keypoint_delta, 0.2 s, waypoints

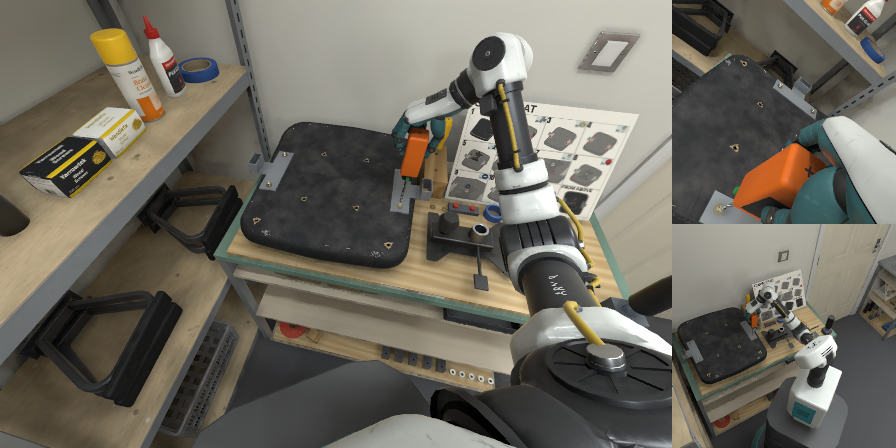R 176 394 528, -2 100 2, -97 -3 25, 36, tips 14 19 124, 23 70 126, 6 70 125, -10 43 55, -22 42 51. Base. Head -20 50. Camera 677, 0 78 63, 100 0 0

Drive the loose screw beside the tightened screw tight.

R498498498486500504514500496t503535488i498482495m499483494r500499501l500500500 B500500500
